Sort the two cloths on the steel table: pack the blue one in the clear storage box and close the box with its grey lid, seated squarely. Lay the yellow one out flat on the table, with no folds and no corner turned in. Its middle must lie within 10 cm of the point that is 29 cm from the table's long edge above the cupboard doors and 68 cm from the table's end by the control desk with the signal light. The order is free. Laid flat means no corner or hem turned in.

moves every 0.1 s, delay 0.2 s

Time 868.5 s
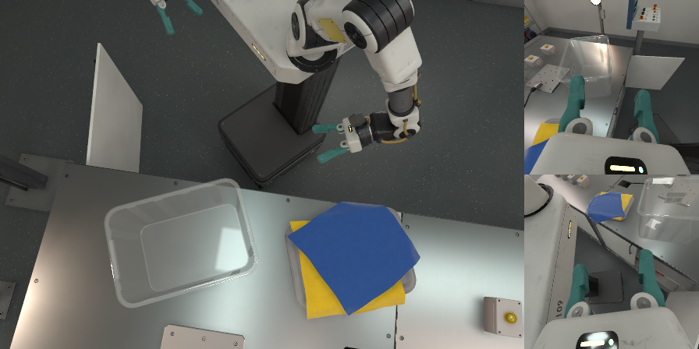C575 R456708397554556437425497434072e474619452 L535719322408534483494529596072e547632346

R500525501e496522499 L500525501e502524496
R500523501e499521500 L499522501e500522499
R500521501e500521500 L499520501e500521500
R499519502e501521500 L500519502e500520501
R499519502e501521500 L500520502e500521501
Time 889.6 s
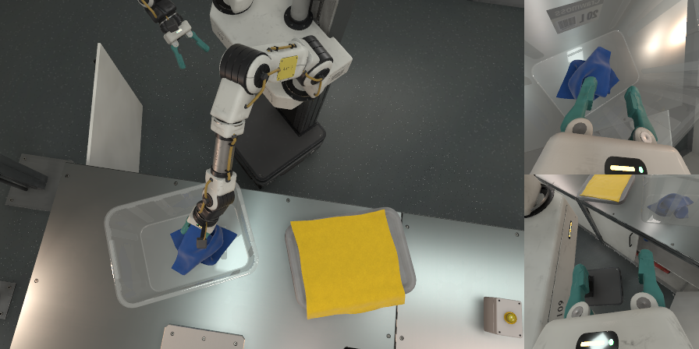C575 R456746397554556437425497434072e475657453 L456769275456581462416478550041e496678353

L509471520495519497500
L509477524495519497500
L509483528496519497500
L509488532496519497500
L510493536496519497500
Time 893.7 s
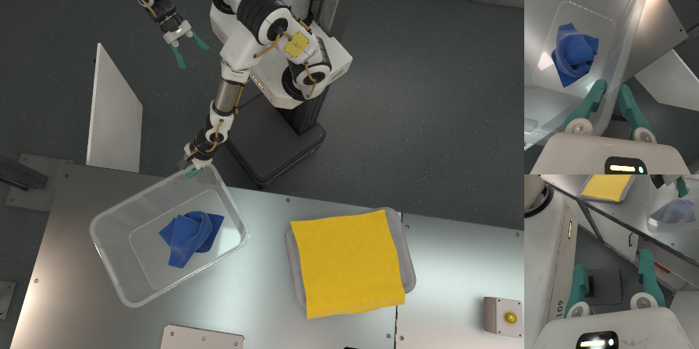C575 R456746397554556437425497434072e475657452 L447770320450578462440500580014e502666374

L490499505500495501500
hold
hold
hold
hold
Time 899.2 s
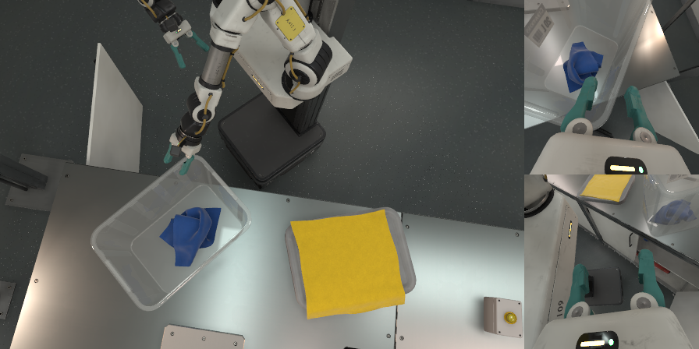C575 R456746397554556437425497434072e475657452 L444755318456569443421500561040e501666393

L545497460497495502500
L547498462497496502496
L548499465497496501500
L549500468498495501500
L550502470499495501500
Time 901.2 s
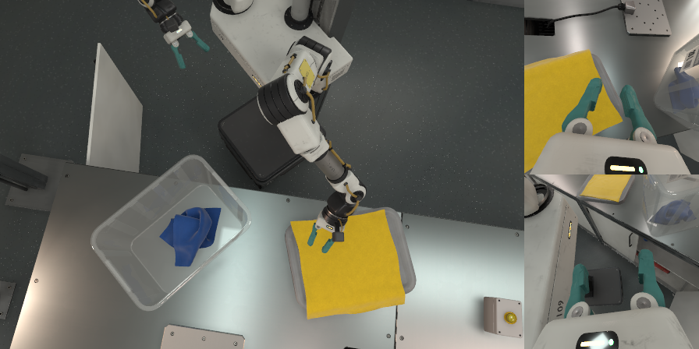C575 R456746397554556437425497434072e475657453 L547774265466568435411500546027e516686331

L541539497506506496500
L541540497506506495500
L540540496506506495500
L537539496505506496500
L532538497504505497500
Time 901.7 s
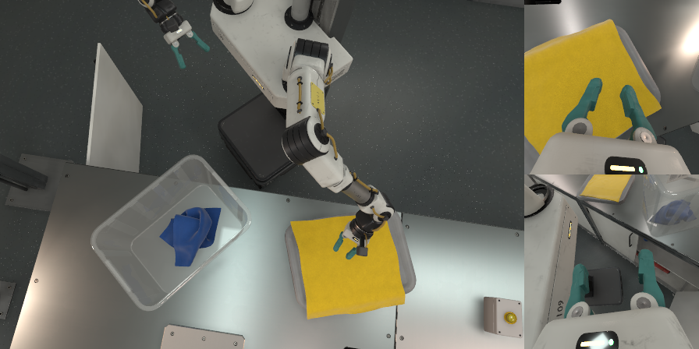C575 R456746397554556437425497434072e475657452 L567793262464576446417500555027e528703320

L522537498502503497500
L511536499
L503529499
L499518499
L499508499
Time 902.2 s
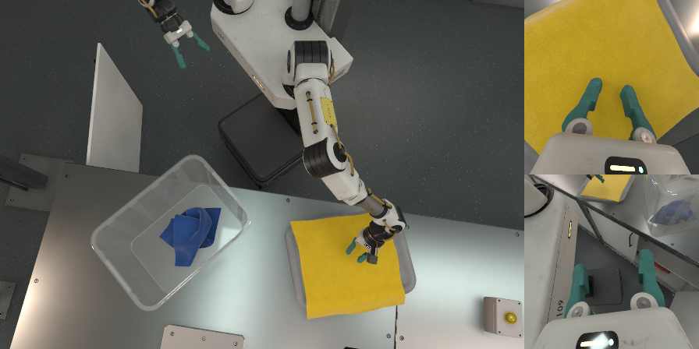C575 R456746397554556437425497434072e475657453 L579813261464581453420499560027e542723317

L499502500500500499500
hold
hold
hold
hold
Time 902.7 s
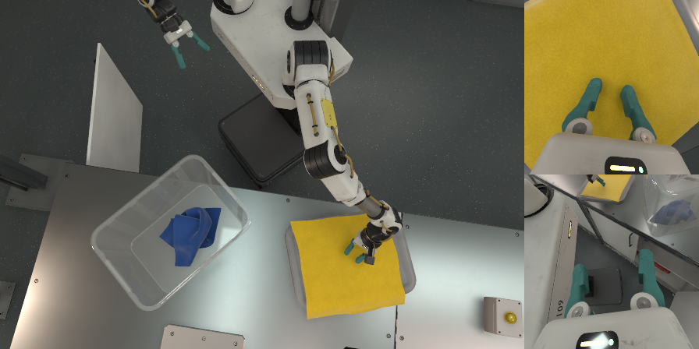C575 R456746397554556437425497434072e475657452 L579817261465581453420500560027e543727317

hold
L499499501
hold
L499498501
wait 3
L500500501
L500502501
L500503501
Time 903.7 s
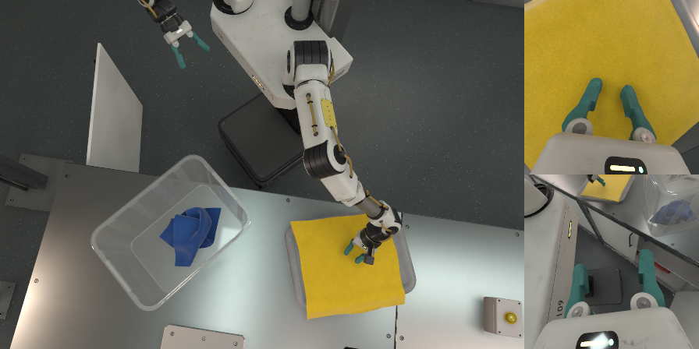C575 R456746397554556437425497434072e475657452 L578817261465581453420500560027e543727317

L500503501
L500503501
L500503501
L495503502500498500500
L487502503500496500500
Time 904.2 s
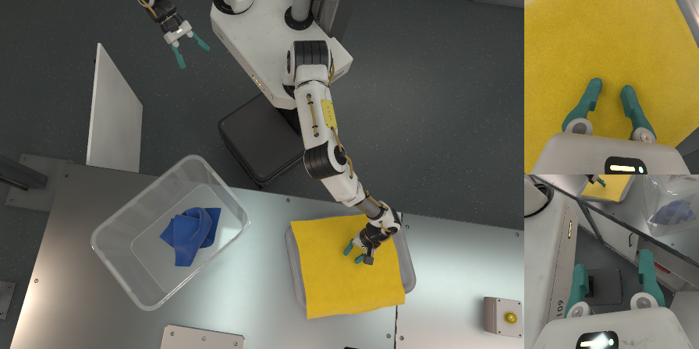C575 R456746397554556437425497434072e475657452 L578819261465581453420500560027e544728317

L480501503500494500500
L477501503500493500500
L476501502500493500500
L476501502501493500500
L476501501501493500500
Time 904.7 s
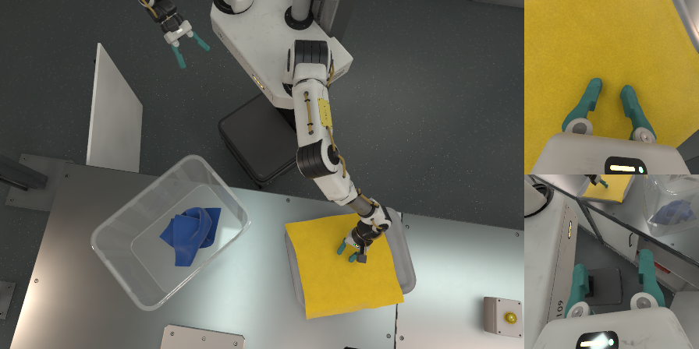C575 R456746397554556437425497434072e475657452 L571819262469581450415500553027e535724316

L476500501500493500500
L476500501500493500500
L477501500500493500500
L477501500500492500500
L476500499500492500500
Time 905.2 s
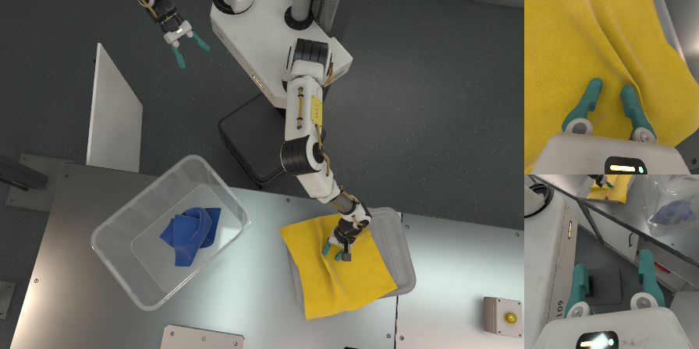C575 R456746397554556437425497434072e475657452 L561819262475581446410500543027e527720317

L476500499501493500500
L476500498501493500500
L477501498500493500500
L478500498500493500500
L483500498500495500500
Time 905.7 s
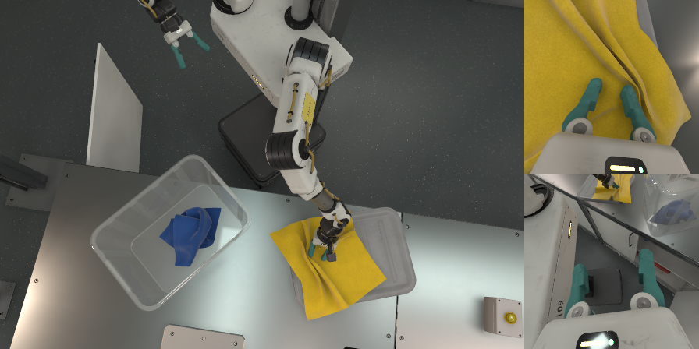C575 R456746397554556437425497434072e475657452 L548819261483581444404500529027e517715319

L490500499500497500500
hold
hold
hold
hold
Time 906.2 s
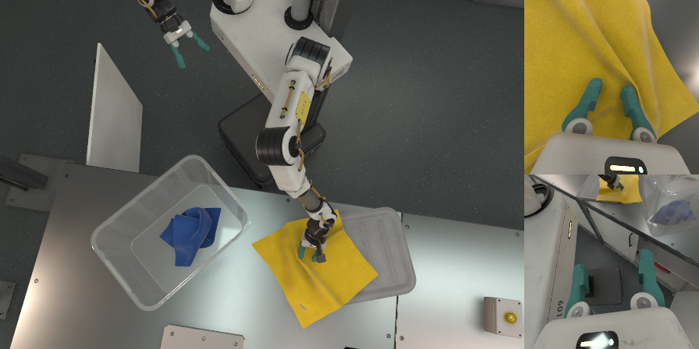C575 R456746397554556437425497434072e475657452 L543819260487581443403500523027e513714321

L503500501500503500500
L508501501500508500500
L512501501500512500500
L515500501500513501500
L515500502500513500500
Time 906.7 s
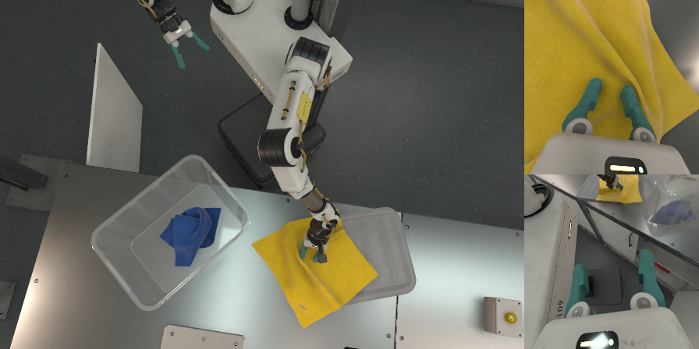C575 R456746397554556437425497434072e475657452 L544819260483581444405500530027e515715320

L515500502500513500500
L511500501500510500500
L506501501
L502500501500502500500
hold
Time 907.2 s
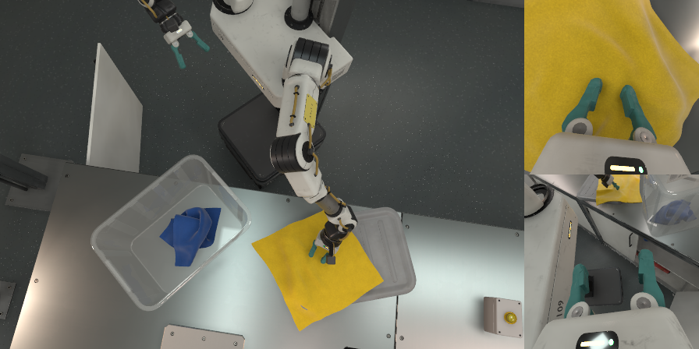C575 R456746397554556437425497434072e475657452 L551819260471581448413500549027e522719318

hold
hold
L497488501500502500500
L493479500500504500500
L485481498500510500500
L477490497500515499500
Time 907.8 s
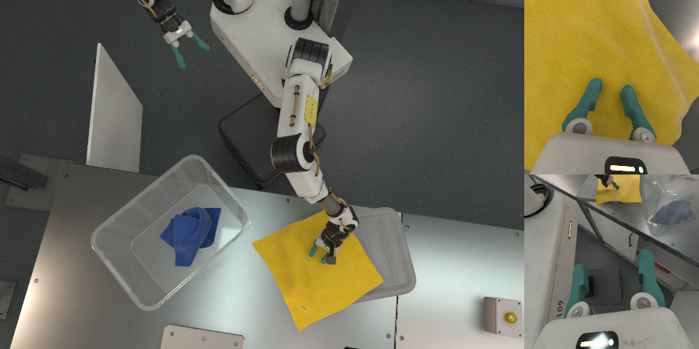C575 R456746397554556437425497434072e475657452 L550816260470581449414500551027e521716318

L473496495500518499500
L472497495501518500500
L473497496501518500500
L473497496500518500497
L473498496500518500500
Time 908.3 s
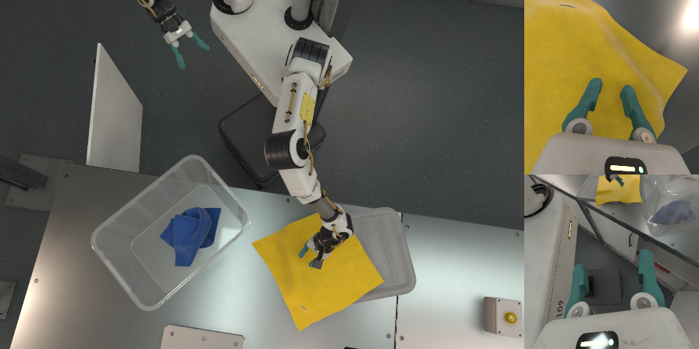C575 R456746397554556437425497434072e475657452 L539813258460581458428500570027e518716319

L473498496500518500500
L472502495500518500500
L474508495500517500500
L480517498500511500500
L489522500
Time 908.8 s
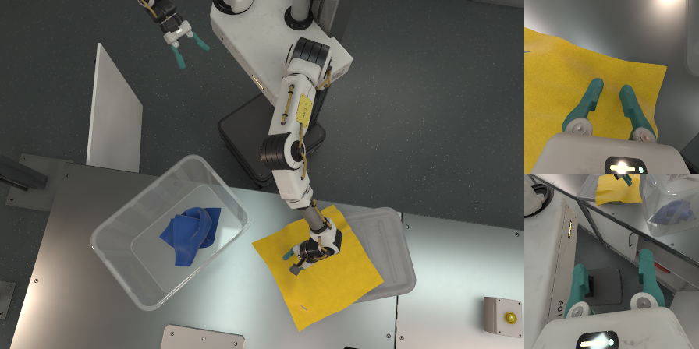C575 R456746397554556437425497434072e475657452 L523813255448582475457500590024e516723319

L496519501
L500512501500500500500
hold
hold
hold
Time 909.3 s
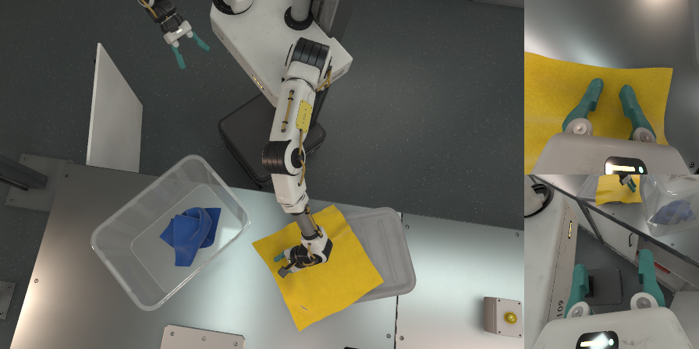C575 R456746397554556437425497434072e475657453 L519822254447582480464500593024e518729319

L500499501
hold
L500501501
L500502501
L500503501
L501503501
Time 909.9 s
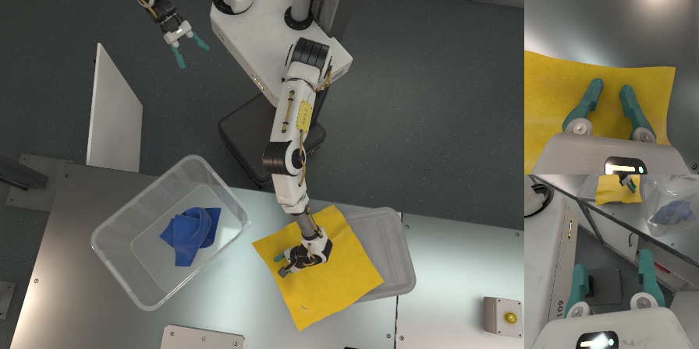C575 R456746397554556437425497434072e475657453 L519823254447582480464500593024e518730319

L501503501
L499503501
L492502496499499501500
L483501491499498503500
L478500488499498503500
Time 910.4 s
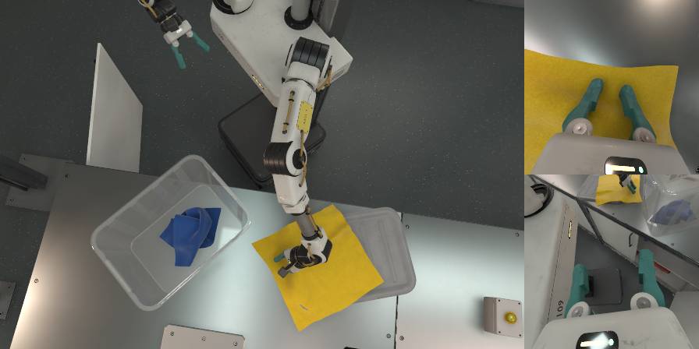C575 R456746397554556437425497434072e475657452 L519824254447582479464500593024e519731319

L477500487498497503500
L476499487498497504500
L476498487498496505500
L476498488497496505500
L476497488497495506500
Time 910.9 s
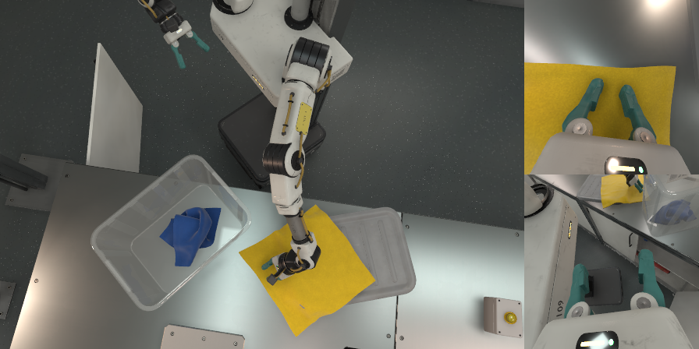C575 R456746397554556437425497434072e475657452 L508824247443578475459500591024e518734319

L477496488496495506500
L480496489497496505500
L488497494498497503500
hold
hold
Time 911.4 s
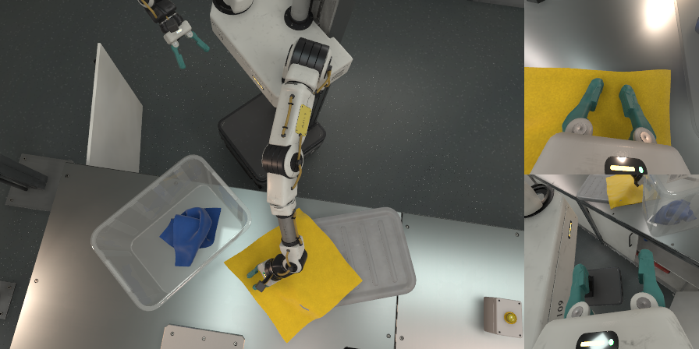C575 R456746397554556437425497434072e475657453 L496823241438571467452500588024e517738320

L500498501
hold
L504495503
L511489505
L518488507500500499500
L523492507
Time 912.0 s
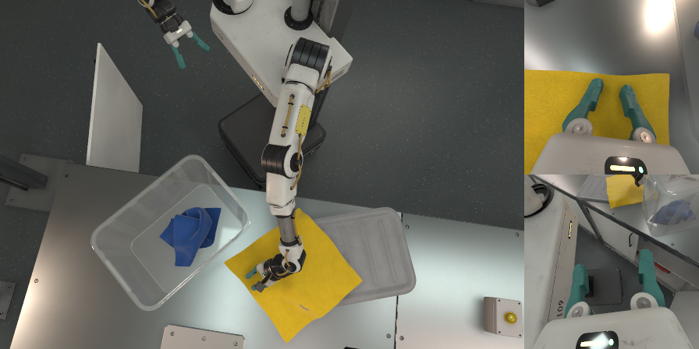C575 R456746397554556437425497434072e475657453 L497822241438571466452500588024e517737320

L523499506501499499500
L518506506
L510507504
hold
hold
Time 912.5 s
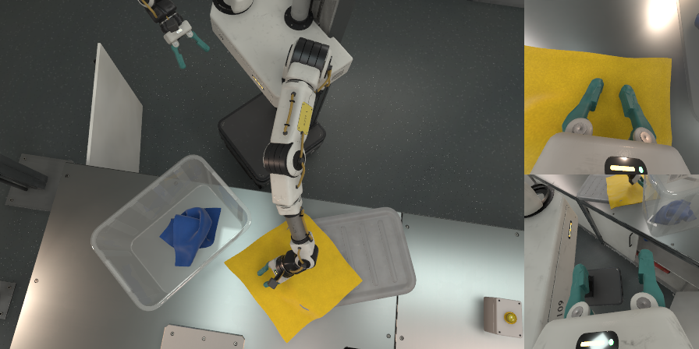C575 R456746397554556437425497434072e475657453 L506820243439572466451500587024e519733319

hold
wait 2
L500500501
L500502501
L500504502
L500504502
